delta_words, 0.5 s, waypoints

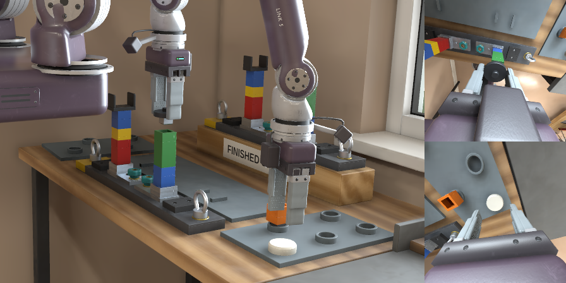R 136 366 1126, -1 100 0, 32 1 -95, 64. L -82 249 1371, -1 100 1, 55 1 -84, 49. Base. Camera 448, 1 22 98, 100 -4 0

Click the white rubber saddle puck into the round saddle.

R left 1 down 33 near 1 tipright 1 L right 1 down 2 near 7 tipaway 0 close 10 B500500500
